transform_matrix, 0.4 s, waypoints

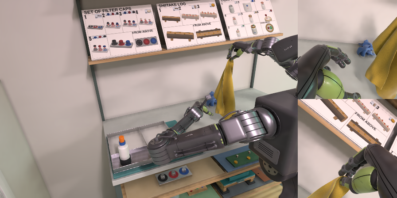R 504 -62 434, 63 12 -77, 75 15 64, 0, tips 14 38 125, 25 51 126, 7 49 125, -10 43 56, -22 41 51. L 459 103 153, 17 -80 -57, -98 -8 -19, 63, tips 15 -8 125, 24 -86 125, 7 -85 126, -10 -40 66, -21 -39 59. Base. Camera -406 671 699, 88 -23 -41, -28 -95 -9
right matrix: -0.188 0.754 0.629 0.504 0.982 0.146 0.119 -0.062 -0.002 0.640 -0.768 0.434; gripper: 0.000; thumb: 0.014 0.038 0.125; index: 0.025 0.051 0.126; middle: 0.007 0.049 0.125; ring: -0.010 0.043 0.056; little: -0.022 0.041 0.051
left matrix: -0.107 -0.979 0.172 0.459 -0.593 -0.075 -0.802 0.103 0.798 -0.188 -0.573 0.153; gripper: 0.063; thumb: 0.015 -0.008 0.125; index: 0.024 -0.086 0.125; middle: 0.007 -0.085 0.126; ring: -0.010 -0.040 0.066; little: -0.021 -0.039 0.059
base: 0.000 0.000 0.000

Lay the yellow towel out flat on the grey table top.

right matrix: -0.188 0.754 0.629 0.504 0.982 0.146 0.119 -0.062 -0.003 0.640 -0.768 0.434; thumb: 0.019 0.075 0.106; index: 0.019 0.033 0.117; middle: 0.005 0.034 0.116; ring: -0.010 0.044 0.055; little: -0.021 0.041 0.051
left matrix: 0.018 -0.948 0.316 0.442 -0.502 -0.282 -0.818 0.095 0.865 -0.144 -0.481 0.149; gripper: 0.062; thumb: 0.015 -0.007 0.124; index: 0.024 -0.085 0.125; middle: 0.007 -0.086 0.125
